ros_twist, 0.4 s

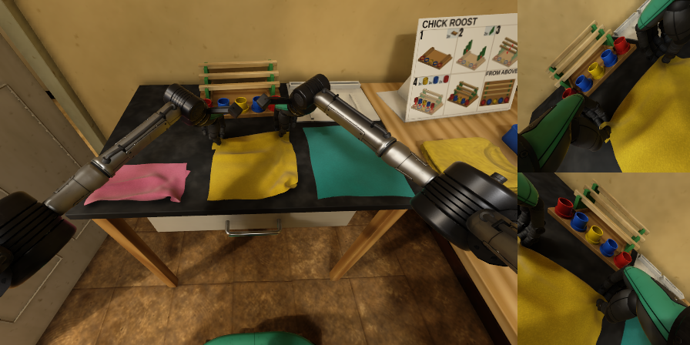R 685 -104 824, 0 3 -100, 99 17 0, 3, tips 16 40 122, 22 59 125, 3 57 126, -14 60 123, -30 61 111. L 659 85 822, 0 -3 -100, -98 18 0, 6, tips 16 -41 121, 21 -62 125, 4 -62 125, -13 -60 122, -30 -64 111. Base. Head -3 42. Camera 142 -4 1280, 64 -4 -76, -5 -100 1

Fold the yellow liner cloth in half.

right_twist: {linear: {x: 0.040, y: 0.002, z: 0.010}, angular: {x: 0.00, y: 0.00, z: 0.00}}
right_gripper: {position: 0.050}
right_thumb: {thumb_x: 0.001, thumb_y: -0.023, thumb_z: 0.000}
right_index: {index_x: -0.004, index_y: 0.018, index_z: 0.000}
right_middle: {middle_x: 0.002, middle_y: 0.016, middle_z: -0.003}
right_ring: {ring_x: 0.006, ring_y: 0.012, ring_z: -0.003}
right_little: {little_x: 0.007, little_y: 0.021, little_z: -0.002}
left_twist: {linear: {x: 0.046, y: 0.001, z: 0.013}, angular: {x: -0.02, y: 0.01, z: 0.00}}
left_gripper: {position: 0.050}
left_thumb: {thumb_x: -0.002, thumb_y: 0.019, thumb_z: -0.001}
left_index: {index_x: 0.001, index_y: -0.015, index_z: -0.002}
left_middle: {middle_x: 0.000, middle_y: -0.011, middle_z: -0.001}
left_ring: {ring_x: -0.001, ring_y: -0.020, ring_z: -0.002}
left_little: {little_x: 0.006, little_y: -0.017, little_z: -0.002}
cmd_vel: {linear: {x: 0.000, y: 0.000}, angular: {z: 0.000}}
head: {pan: 0.00, tilt: 0.00}
